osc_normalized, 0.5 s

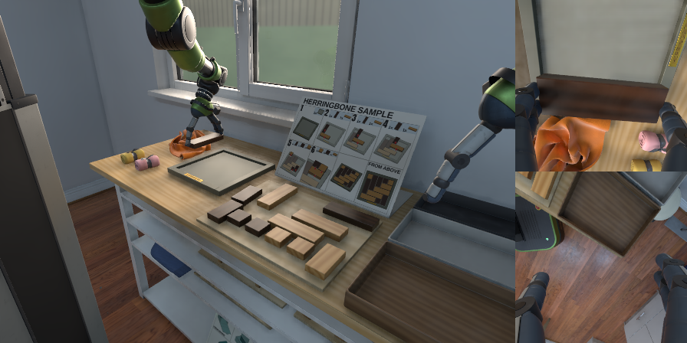R 659 -69 1078, 0 0 -100, 100 0 0, 126, tips 0 -75 146, 12 74 147, -12 74 147. L 112 681 893, 0 0 -100, -61 -79 0, 126, tips 0 80 142, 12 -78 145, -12 -78 145. Base. Camera 384 -430 1269, -6 91 -42, 100 6 -1

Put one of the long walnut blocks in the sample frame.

[0.000, 0.000, 0.000, 0.000, 0.000, 0.000, -1.00, 0.000, 0.000, 0.000, 0.000, 0.000, 0.000, 0.000, 0.000, 0.000, -0.024, 0.022, 0.002, 0.005, -0.003, -0.010, -0.99, 0.000, 0.000, 0.000, 0.000, 0.000, 0.000, 0.000, 0.000, 0.000, 0.000, 0.000, 0.000]
